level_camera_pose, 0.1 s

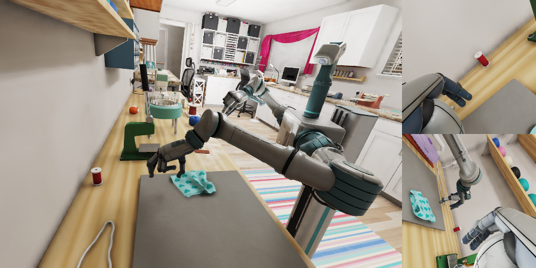R 141 212 809, -56 82 -6, -42 -35 -83, 30, tips 15 25 122, 24 70 123, 6 70 123, -8 31 79, -18 32 70. L -75 345 488, -13 99 -4, 96 14 23, 72, tips 15 -4 122, 24 -92 122, 7 -90 123, -9 -31 78, -19 -32 70. Camera 431, 4 37 93, 99 -11 0
R535553452444582494458465417030t500500500i500500500m500500500r500500500l500500500 L481586372487599496596514523072t500500500i500500500m500500500r500500500l500500500

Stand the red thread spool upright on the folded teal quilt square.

Rt500501500l500500501 L469583375482598496596519521055t500490500i500509501m500505500l501499500
